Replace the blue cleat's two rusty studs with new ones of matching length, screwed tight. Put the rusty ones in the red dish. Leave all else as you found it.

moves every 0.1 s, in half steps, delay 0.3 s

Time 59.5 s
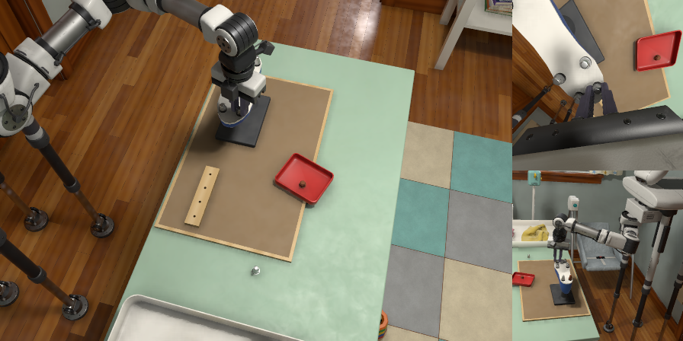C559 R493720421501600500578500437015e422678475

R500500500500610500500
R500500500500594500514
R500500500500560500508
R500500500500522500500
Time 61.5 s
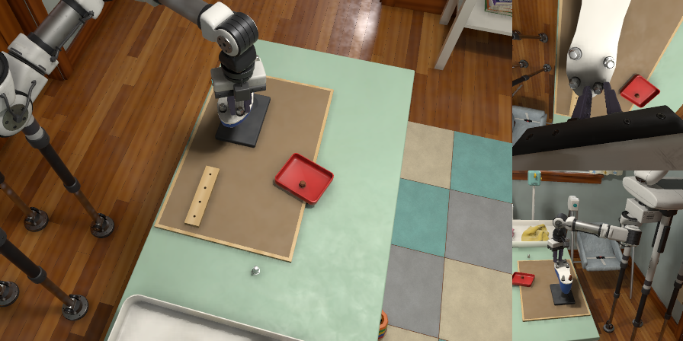C559 R493720421500600501595500531023e420668473

R500500500500380500500e499502502
R499500502500380500500e498504503
R500500500500382500500
R500500500500380500500e499502502
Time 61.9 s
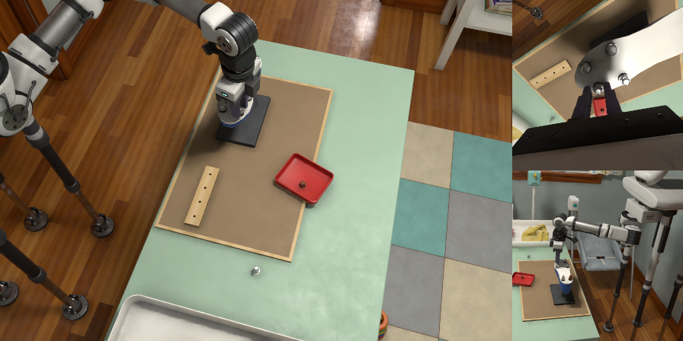C559 R493720421500600501541500591023e420667473

R500498500500380500500e499502502
R500500500500380500500e500500500
R500500500500380500500e500502500
R501500498500382500500
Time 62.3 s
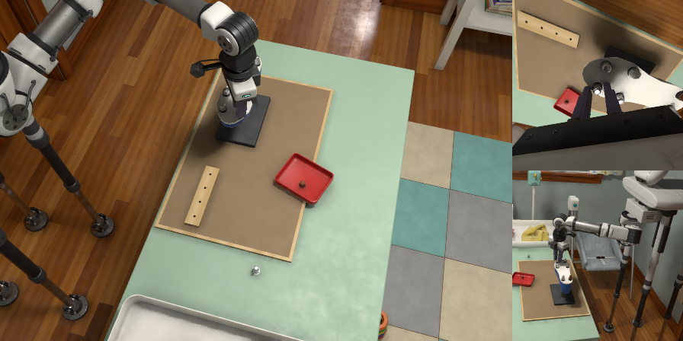C559 R493720421499600500460500592023e419667473

R500500500500390500500e500498500
R500500500502406501477e503508502
R500500500500440500500
R502502501500472500500
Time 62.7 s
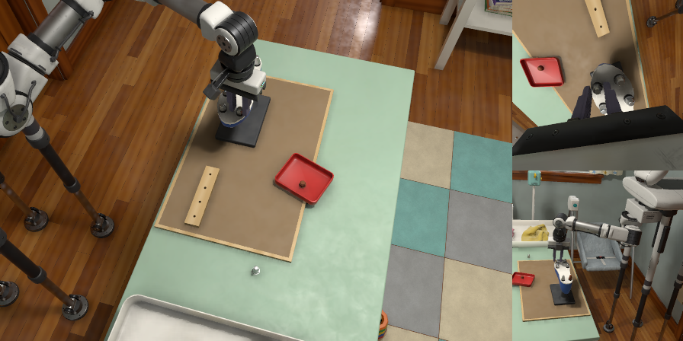C559 R493720420500600499405500532023e419667473

hold
R500500500
hold
hold
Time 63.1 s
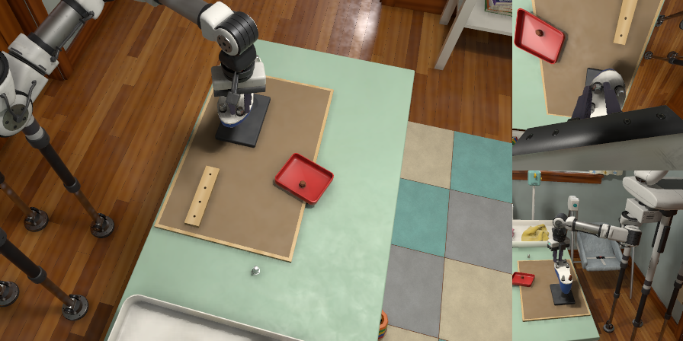C559 R493720421500600499401500487016e420668473

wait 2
R500500500500514500500
R500500500500532500500
R500500500500568500500
R500500500500598500500
R500500500500616500500
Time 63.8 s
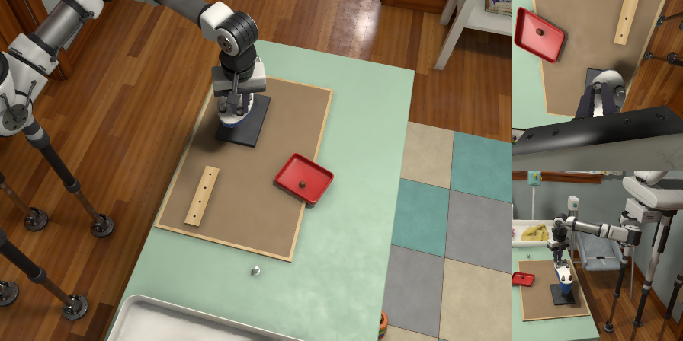C559 R493720421500600500401500489014e420668473

R501500498500618500500e511534504
R501500498500620500500
R501500498500620500500
R500500500500620500500
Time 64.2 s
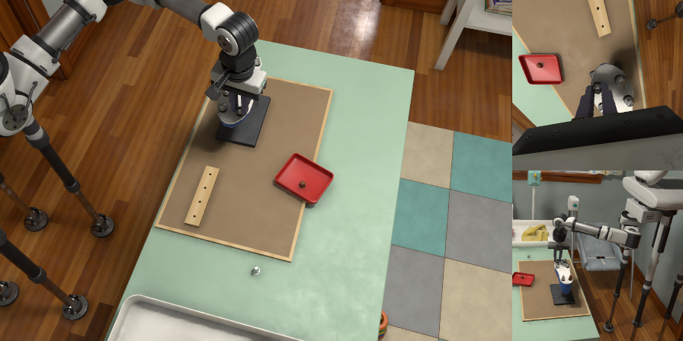C559 R493720421499600500412500547014e421672474

R501500498500620500500
R501500498500620500500e498494499
R501500498500620500500
R501500498500620500500
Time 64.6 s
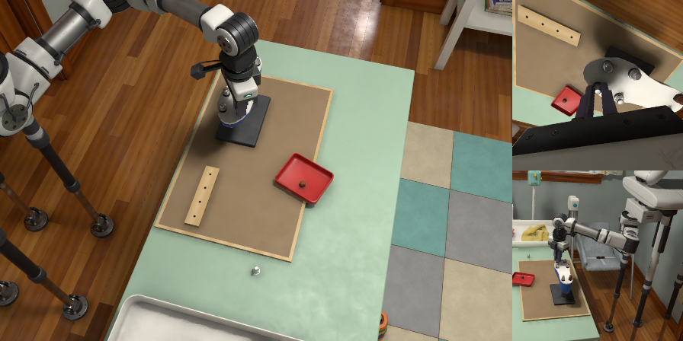C559 R493720421500600501475499597014e423678475

R501500498500620500500e504512500
R501500498500620500500e498492499
R501500498500620500500
R501500498499620502500
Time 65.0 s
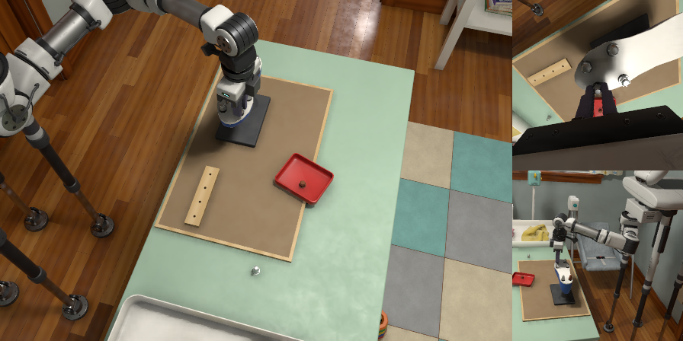C559 R493720421500600501555499583014e423678475

R501500498499620502500e500500500
R501500498498620499500e496486500
R501500498498620499500
R501500498500620500500
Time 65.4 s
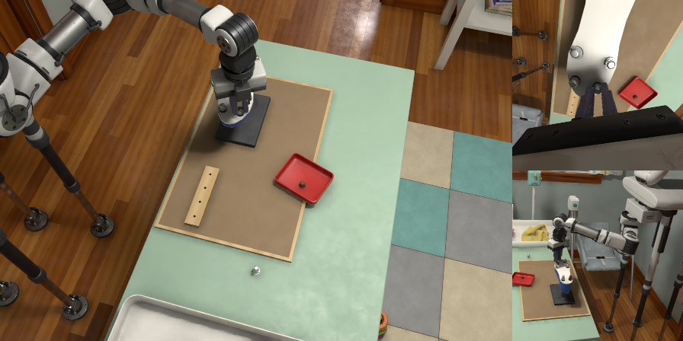C559 R493720421500600501599500515014e423679475

R499500497500620500500e500498500
R499502497500620500500e498492499
R499502497500620500500
R500502500499620502500
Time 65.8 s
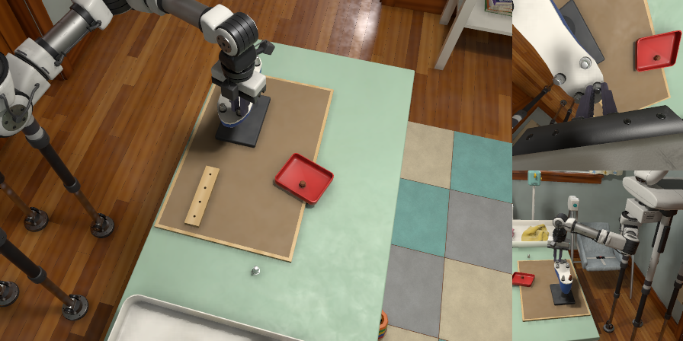C559 R494720421501600500578500437014e423679475

R500502500499614502500
R500502500500588500500
R500502500500556500515
R500502500500528500509
